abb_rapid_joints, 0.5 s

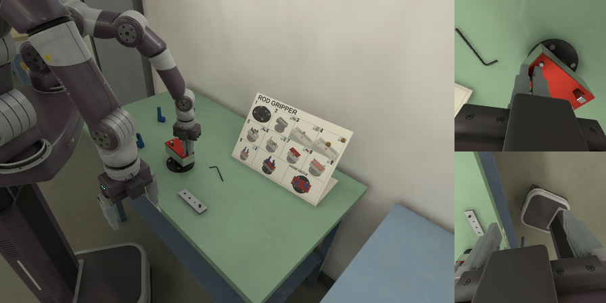R joints 31 13 20 124 0 23 26, 308 -339 1086, 0 0 -100, -84 -54 0, 94. L joints -13 50 34 71 0 25 -108, 480 89 905, 0 0 -100, -85 53 0, 8. Torso joints 855. Base. Camera 401 -806 1602, 20 76 -62, 97 -23 3
T_ROB_R: MoveAbsJ [31.3,13.2,20.1,124.1,0.1,22.7,25.8], vmax, fine, tool0;
T_ROB_R: g_MoveTo 94.0;
T_ROB_L: MoveAbsJ [-13.4,50.4,33.9,70.8,-0.3,24.6,-108.1], vmax, fine, tool0;
T_ROB_L: g_MoveTo 7.6;
Set_torso [855.0];
Set_base [0.0,0.0,0.0];

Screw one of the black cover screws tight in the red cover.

T_ROB_L: MoveAbsJ [-13.4,51.2,33.2,69.8,-0.4,25.6,-77.5], vmax, fine, tool0;
T_ROB_L: g_MoveTo 7.8;
